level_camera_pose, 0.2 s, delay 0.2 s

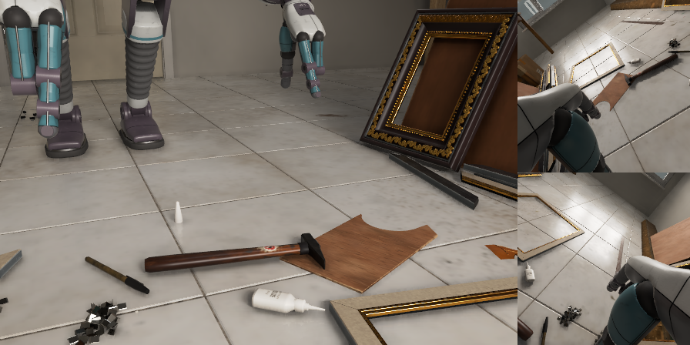R -233 95 528, 0 100 0, 37 0 -93, 83, tips 21 -14 152, 22 125 154, 8 54 93. L 84 131 986, 0 100 0, -37 0 93, 83, tips 21 14 152, 22 -126 154, 8 -55 93. Camera 331, 0 31 95, 100 1 0
R442524382500600500537500407083t500500500i500500500m500500500 L521533497500600500463500593083t500500500i500500500m500500500

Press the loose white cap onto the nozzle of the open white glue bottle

R448526381502600500532499405074t500507501i500492500 L515534491500600500465500594075t500493501i500508500m500501500
